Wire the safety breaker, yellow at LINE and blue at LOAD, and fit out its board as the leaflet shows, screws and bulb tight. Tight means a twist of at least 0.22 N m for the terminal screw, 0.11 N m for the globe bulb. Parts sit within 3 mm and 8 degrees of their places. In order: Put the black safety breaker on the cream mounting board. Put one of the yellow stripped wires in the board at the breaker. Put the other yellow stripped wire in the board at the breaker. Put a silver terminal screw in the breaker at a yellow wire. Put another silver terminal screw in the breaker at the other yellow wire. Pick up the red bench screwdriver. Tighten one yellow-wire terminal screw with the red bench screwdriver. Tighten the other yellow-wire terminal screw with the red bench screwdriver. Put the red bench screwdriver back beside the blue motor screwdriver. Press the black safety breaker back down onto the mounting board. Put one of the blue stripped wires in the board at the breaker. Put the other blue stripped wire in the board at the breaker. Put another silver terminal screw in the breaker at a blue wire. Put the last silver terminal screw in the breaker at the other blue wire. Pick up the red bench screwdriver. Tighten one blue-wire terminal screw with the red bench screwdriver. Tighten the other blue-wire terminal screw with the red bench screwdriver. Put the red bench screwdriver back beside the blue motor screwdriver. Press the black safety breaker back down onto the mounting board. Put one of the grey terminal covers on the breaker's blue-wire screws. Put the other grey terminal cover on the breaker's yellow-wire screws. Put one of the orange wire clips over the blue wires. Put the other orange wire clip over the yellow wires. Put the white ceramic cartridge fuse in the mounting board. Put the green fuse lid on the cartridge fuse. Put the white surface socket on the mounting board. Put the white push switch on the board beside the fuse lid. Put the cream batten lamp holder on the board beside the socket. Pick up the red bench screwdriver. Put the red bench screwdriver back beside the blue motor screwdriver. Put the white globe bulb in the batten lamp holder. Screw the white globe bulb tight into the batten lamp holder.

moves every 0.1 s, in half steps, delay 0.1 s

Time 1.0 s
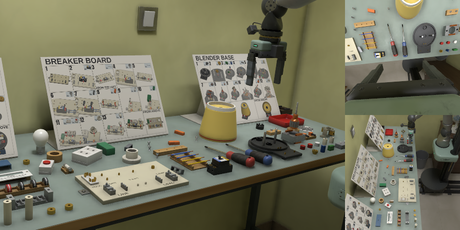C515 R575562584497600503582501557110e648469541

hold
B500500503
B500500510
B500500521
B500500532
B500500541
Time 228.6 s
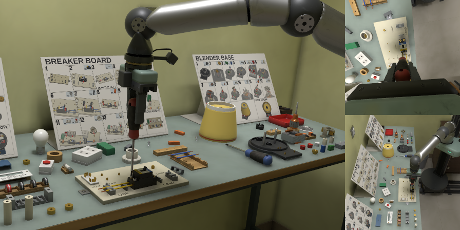C515 R484578514503600502553500416032e573507507

R502496501
R502494501
R500494500
hold
hold
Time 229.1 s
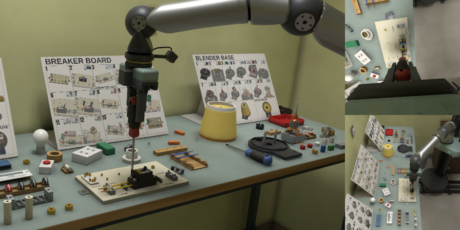C515 R484577514503600502556500417032e574506507

hold
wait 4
R500498500500480500500
R500498500500444500500
R500498500500418500500
R500500500500412500500
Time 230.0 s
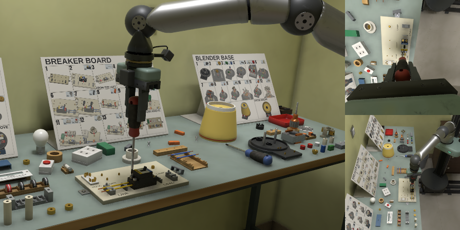C515 R484577514502600503572500430032e573506508

R501500498500412500500
R501500498500412500500
R500500500500412500500
R498500503498410499500
R499500502498410499500
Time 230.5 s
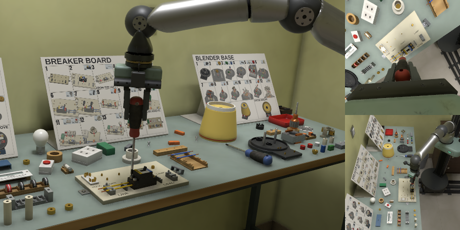C515 R484577514499600503599500516032e574505511

R502500501500412500500
R501500498500412500500
R501500498500410500500
R500500500500410500500
R501498498500412500500
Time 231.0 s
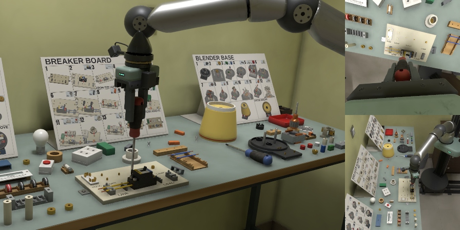C515 R483577513497600501552500585032e573505514

R500498500500412500500
R500500500500410500500
R500498500500410500500
R500498500500412500500
R500500500500412500500
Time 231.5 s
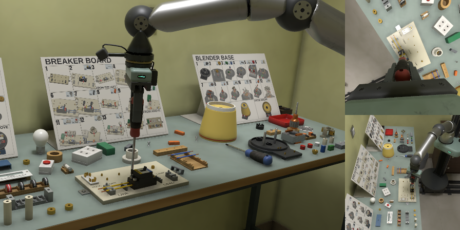C515 R484577512497600499478500598032e573505517

R500500500500412500500
R500500500500412500500
R500500500500410500500
R500500500500410500500
R501498498500412500500
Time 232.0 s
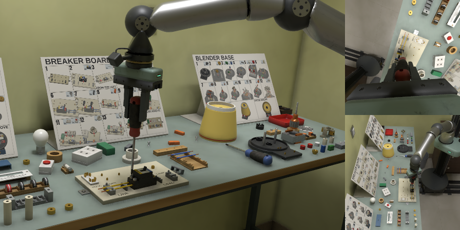C515 R484577512499600497408500540032e573505520

R501498498500412500500
R500500500500410500500
R499500502498410499500
R498500503498412499500
R500500503499432502500
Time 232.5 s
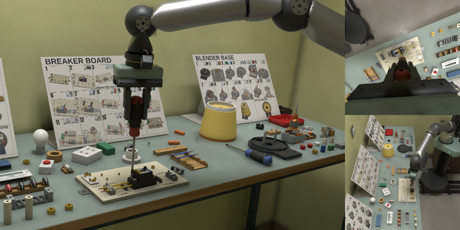C515 R485577513502600497406501465032e573505524

R503500500499468502500
R500498500500492500500
hold
hold
hold
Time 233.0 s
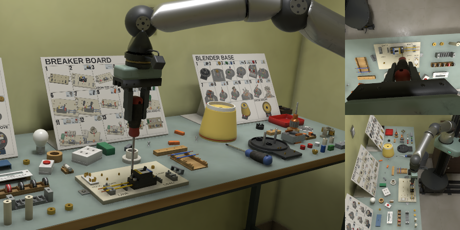C515 R485577513503600497422500438032e573506525

hold
hold
hold
hold
R499500502
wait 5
R500500500
R500502500
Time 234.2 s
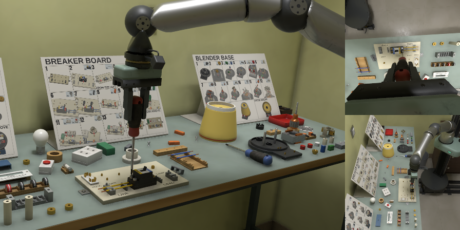C515 R485577513503600497422500438032e573506525

R500506500
R500506500
R500504500
R500504500
R500506500
hold
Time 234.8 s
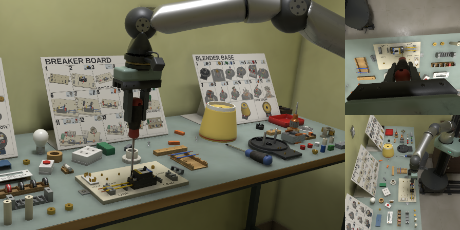C515 R485578513503600497421500438032e573506525

hold
hold
hold
hold
hold
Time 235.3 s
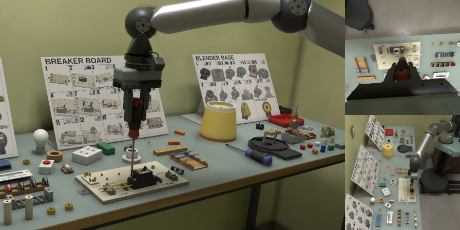C515 R485578513503600497421500438032e573506525

hold
R500508500
hold
R500508500500512500500
R500510500500536500500
R500510500500552500500
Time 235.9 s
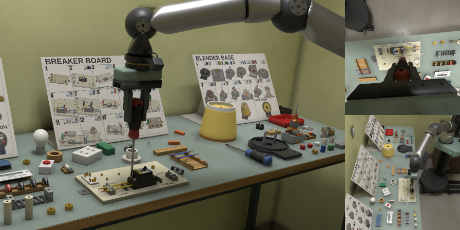C515 R485578513502600497417500444032e573506525

R498510499501556498500
R498510499501558498500
R502510497502558501500
R501510498502558501500
R500510500500558500500
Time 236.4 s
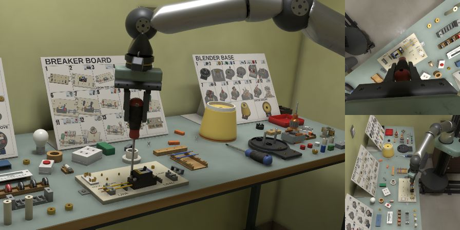C515 R485578513500600497400500494032e573505523

R500510500500556500500
R500510500500556500500
R498510499501558498500
R500510497501558498500
R501510498500558500500
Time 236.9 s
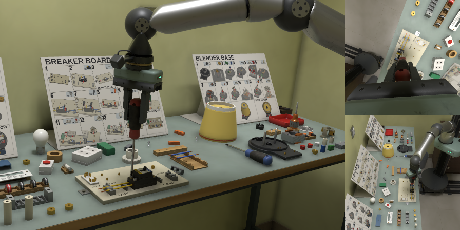C515 R484578512499600497412501547032e573505521

R501510498500558500500
R501510498500558500500
R501510498500558500500
R500510500498558499500
R498510499500558497500
